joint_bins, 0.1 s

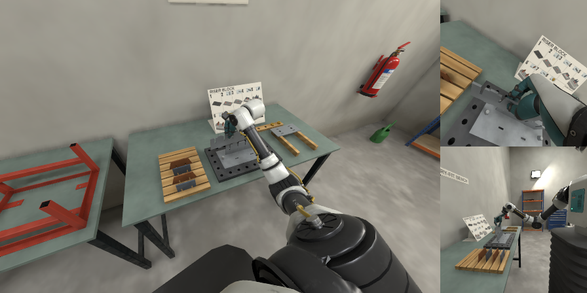R joints 28 35 102 34 -87 19, 546 -400 168, 5 13 -99, 98 -18 3, 0, tips 15 37 124, 24 50 125, 7 52 125, -10 40 60, -21 40 54. Torso joints 373. Base. Head -32 42. Camera 74 -50 636, 61 -39 -69, -53 -85 1

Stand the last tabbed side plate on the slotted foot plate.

116 149 128 146 143 132 0 128 128 128 128 128 128 128 128 128 128 128 128 128 128 128 128 128 128 128 128 128
